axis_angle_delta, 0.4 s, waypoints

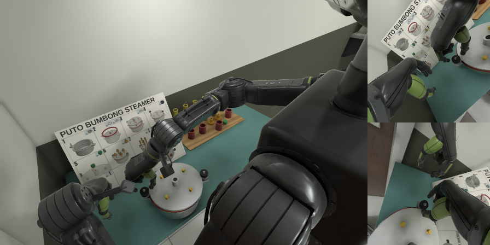R 370 254 946, 0 1 -100, 50 86 1, 21, tips 15 22 125, 15 72 125, 7 44 74, -10 41 66, -21 39 59. L 371 363 971, 0 0 -100, -93 36 0, 38, tips 15 -20 124, 24 -73 125, 7 -74 125, -10 -40 66, -21 -39 60. Base. Camera 11 356 1470, 61 -49 -62, -66 -75 -6

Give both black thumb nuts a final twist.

right position: -0.8 -1.9 2.3; rotation: -0.37 0.29 -0.88 1.1; gripper: 2.3; thumb: 0.0 -0.2 0.0; index: 0.0 0.0 0.0; middle: 0.0 0.0 0.0; ring: 0.0 0.0 0.0; little: 0.0 0.0 0.0
left position: 0.1 -0.6 0.0; rotation: -0.98 0.20 0.04 0.1; gripper: 3.9; thumb: 0.0 0.0 0.0; index: 0.0 0.0 0.0; middle: 0.0 0.1 0.0; little: 0.0 0.0 0.0
base: 0.0 0.0 0.0
